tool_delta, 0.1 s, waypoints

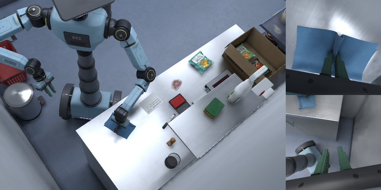R -369 1511 702, 39 86 -34, -50 -11 -86, 22. L 46 1720 584, 0 100 -1, -87 0 50, 8. Camera 2644, 10 90 43, 99 -12 0

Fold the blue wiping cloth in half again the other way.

R500500500501499501500 L500490457499499500499
